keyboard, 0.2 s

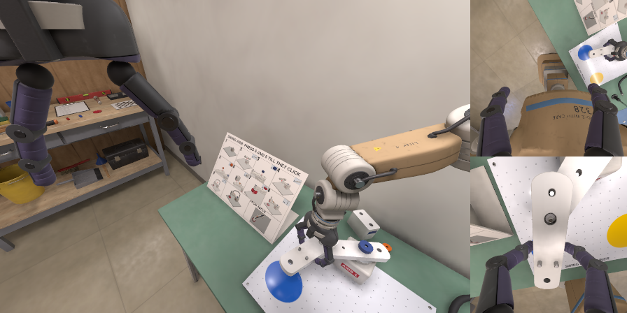R 219 526 264, 1 100 0, 45 -1 -89, 45, tips 0 -31 146, 0 31 146. L -122 117 151, 0 100 0, 98 0 22, 126, tips 0 75 146, 0 -74 147. Base. Camera 663, 0 58 81, 100 0 0

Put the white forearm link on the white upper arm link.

R> z5 thumb 0 -7 1 index 0 8 1
